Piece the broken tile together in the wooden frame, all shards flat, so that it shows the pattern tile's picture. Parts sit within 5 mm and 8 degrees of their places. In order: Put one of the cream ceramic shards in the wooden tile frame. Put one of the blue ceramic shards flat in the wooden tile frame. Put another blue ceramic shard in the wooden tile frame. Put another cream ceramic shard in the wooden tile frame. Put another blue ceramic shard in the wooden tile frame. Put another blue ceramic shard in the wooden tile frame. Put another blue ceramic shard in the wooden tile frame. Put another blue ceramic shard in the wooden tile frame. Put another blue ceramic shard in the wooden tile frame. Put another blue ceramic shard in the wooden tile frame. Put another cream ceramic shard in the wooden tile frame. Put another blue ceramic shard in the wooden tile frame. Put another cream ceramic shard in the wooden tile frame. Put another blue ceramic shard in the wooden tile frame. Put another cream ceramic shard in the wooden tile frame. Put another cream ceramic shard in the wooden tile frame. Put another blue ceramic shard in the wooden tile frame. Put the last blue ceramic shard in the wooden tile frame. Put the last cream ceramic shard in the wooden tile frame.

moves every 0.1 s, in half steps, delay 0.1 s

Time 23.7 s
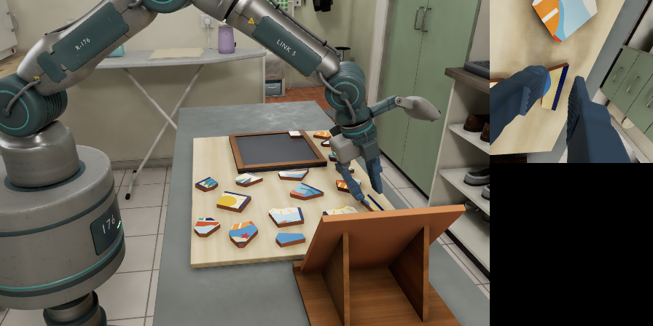C526 R569612443534594507592466520029e465502448

R498518501
R498510501
R498502501
R496500499
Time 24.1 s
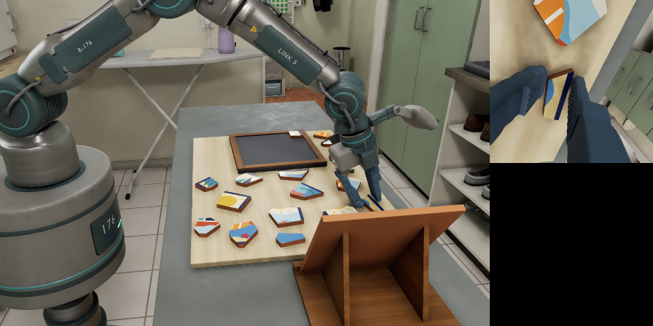C526 R569616443534594507592466520029e467504448

R496500499500500500492
hold
hold
hold
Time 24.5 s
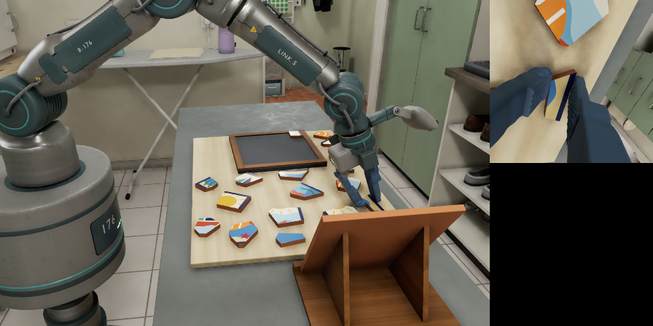C526 R568616443534594507592466520024e467504448

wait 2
R498486501
R498472501
R498454501
R494446505500496500500
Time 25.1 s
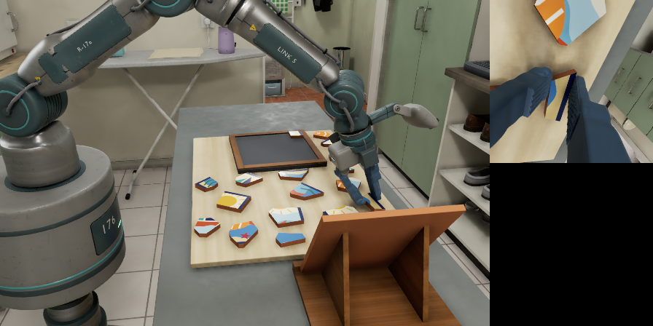C526 R568614443534594507592466520023e466503448

R482450518500480500500
R465464534500460500500
R444480556500436500500
R429492573500418500500
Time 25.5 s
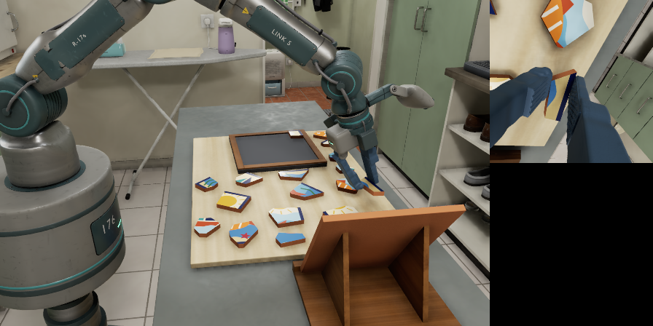C526 R565606446532594511588466532023e462497448

R418498580500408500500
R416498582499404502500
R414498581501404502500
R413500583501404502500
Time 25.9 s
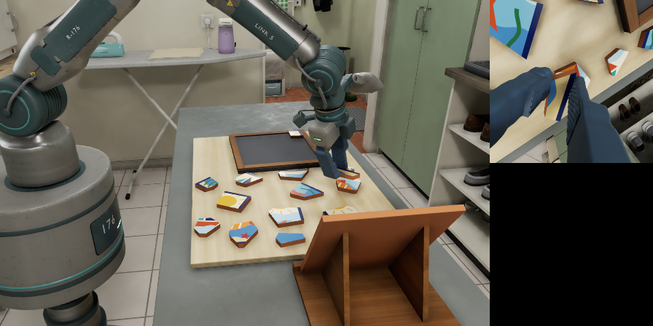C526 R550605461521594527554466577023e457491451

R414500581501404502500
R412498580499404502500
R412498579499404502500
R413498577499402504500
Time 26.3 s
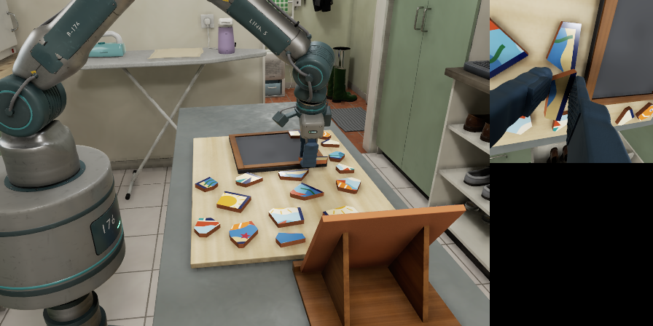C526 R535605475502594534502466594023e455489457

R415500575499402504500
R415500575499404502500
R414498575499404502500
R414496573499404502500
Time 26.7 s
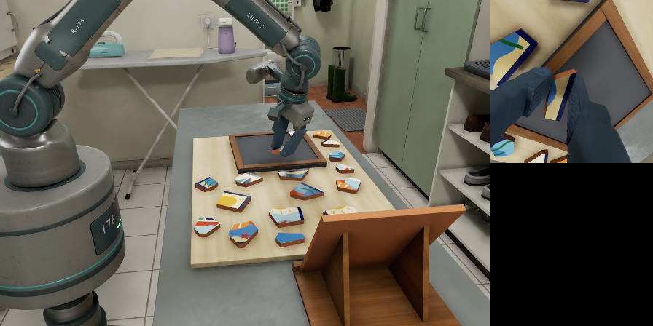C526 R516605492478594526437467570023e454488467

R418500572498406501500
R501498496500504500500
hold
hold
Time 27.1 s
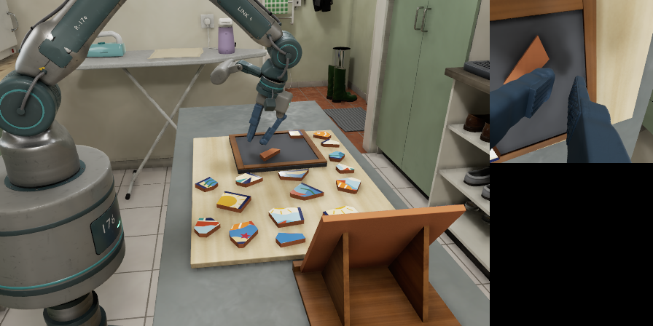C526 R502605505468594510409467526021e450486476

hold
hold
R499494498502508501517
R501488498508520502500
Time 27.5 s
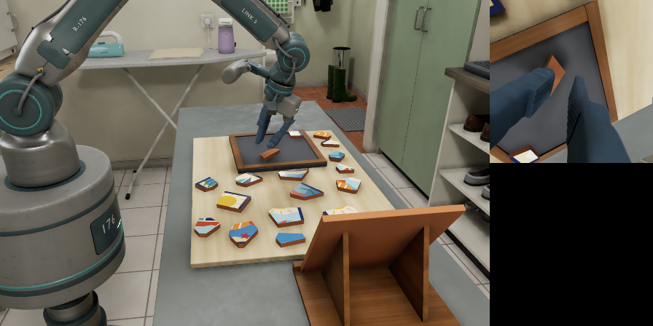C526 R508605499471594517418467546021e452487473

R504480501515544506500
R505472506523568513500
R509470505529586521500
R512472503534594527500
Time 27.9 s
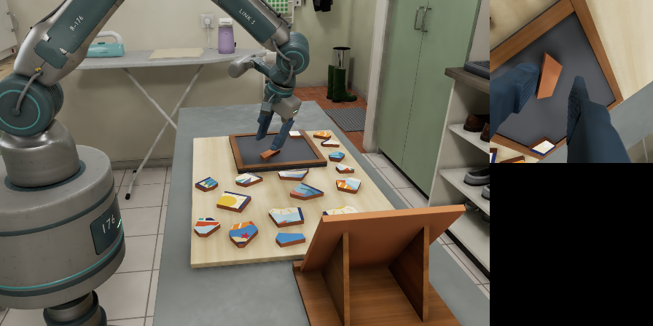C526 R508602500473592529430461560038e451485468

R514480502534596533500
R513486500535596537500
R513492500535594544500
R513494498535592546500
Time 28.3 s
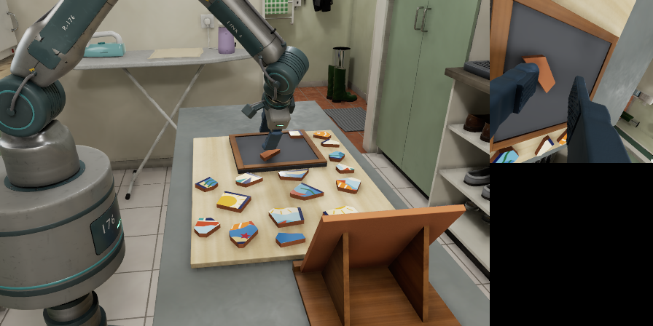C526 R511598501488575565496434575038e450484459

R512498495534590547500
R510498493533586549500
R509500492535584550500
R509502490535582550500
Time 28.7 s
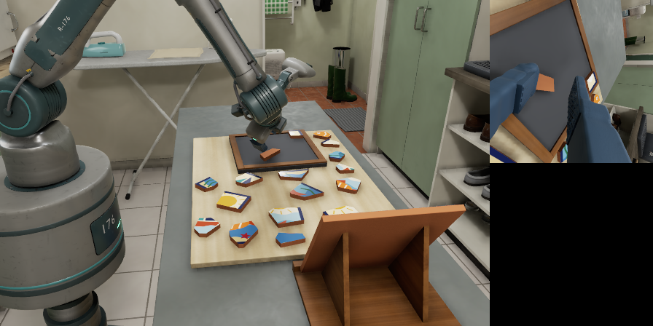C526 R514597500512558581559430540038e450484453

R505504491535578550500
R503508490533574549500
R502516492533572549500
R500524494532568549500
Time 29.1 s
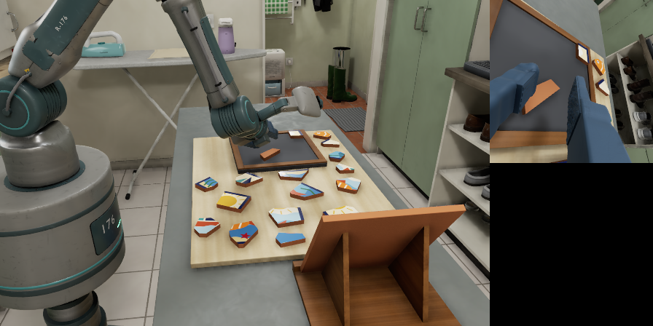C526 R516599498539547579588456483038e449483451

R497528495527560541500
R497526495521548533500
R497518497513530520500
R498510499505514510500
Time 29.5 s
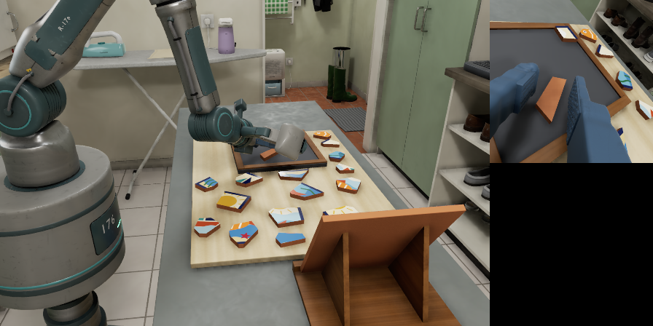C526 R516604497557547568580490441038e450484455

R498504499501504504500
hold
R498496499500500500500
R498496499
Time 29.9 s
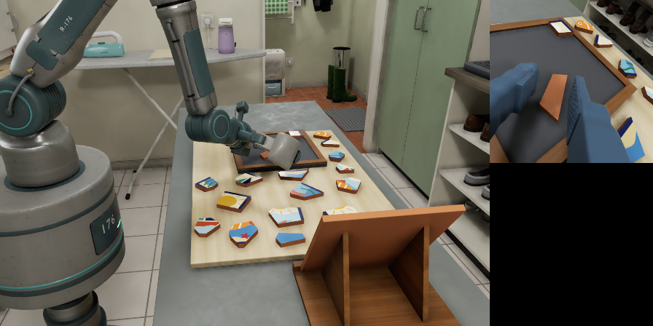C526 R516606497558548565576496435038e450484456

hold
R498502499
R498508501
R498514501
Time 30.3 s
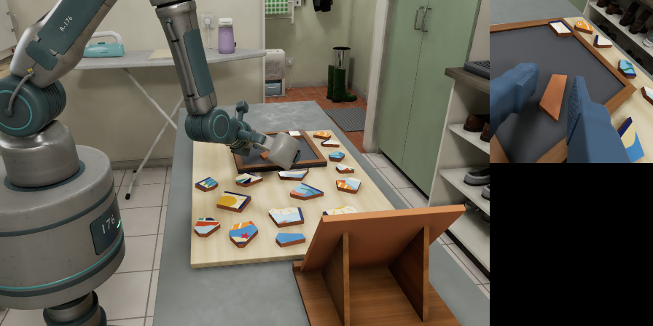C526 R516606497558548565576496435038e450484456

R498516501
R498512501
R495508503
R495504503
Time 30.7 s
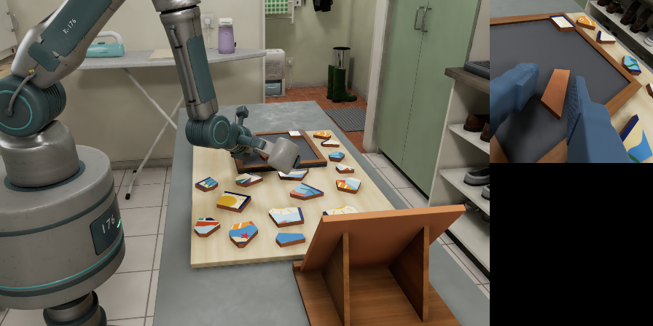C526 R516609497558548565576496435038e453487456

R495502503
hold
hold
R498498499500500500480
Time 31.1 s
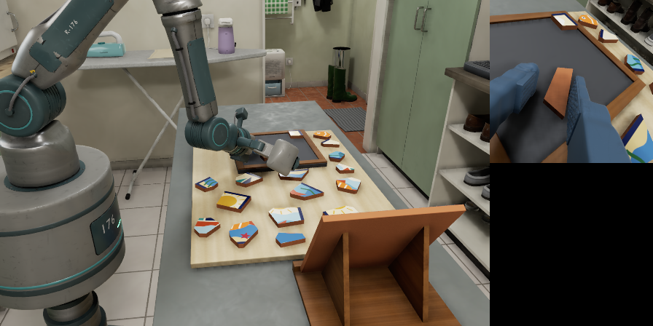C526 R516610498558548565576496435038e454487456

hold
hold
hold
hold
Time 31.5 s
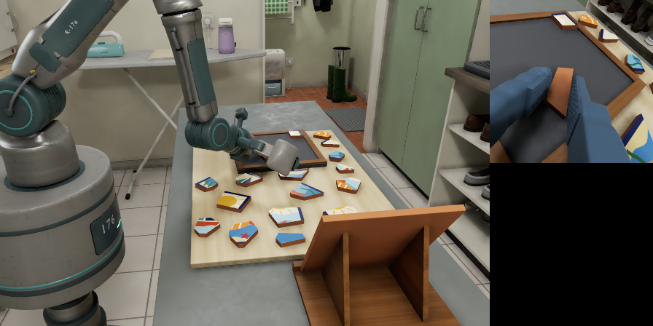C526 R516610498558548565576496435024e454487456

hold
R498492499501500498493
R498484499499500498504
R498470499499500496500
R498458501496496491500
R499454504490486478500
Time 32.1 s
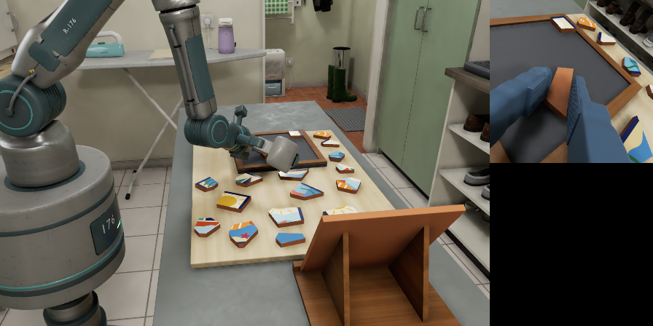C526 R516608498559548565576494435024e452485456

R500458508479472467500
R500468515468458453500
R499480518460448445500
R498486520458442438500
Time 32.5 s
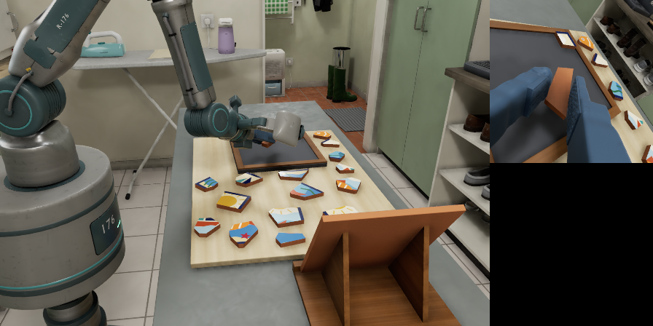C526 R516600500557544569582469452024e448482456

R496490522460442438500
R494490521460442436500
R489492522463440435500
R488494519464440431500
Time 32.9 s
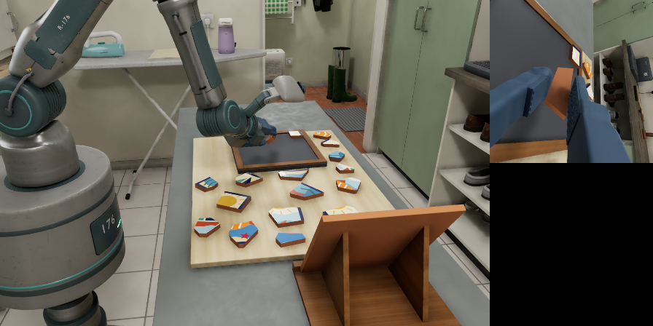C526 R516598503548543577572431493024e449483455

R489494518466440432500
R489496518468440430500
R486496519470438431500
R487500517473438429500
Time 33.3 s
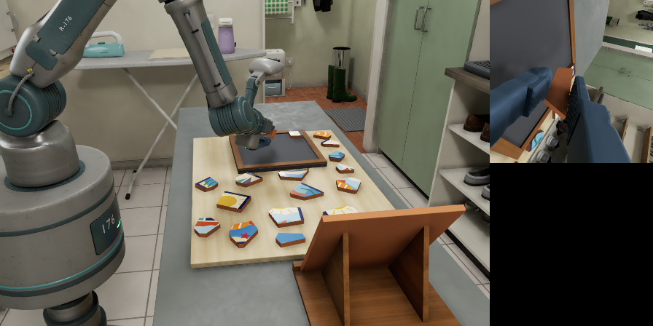C526 R514597507535543583526410536024e450484455

R485502514475436430500
R486504511477436431500
R487502509477436429500
R487504509480436427500
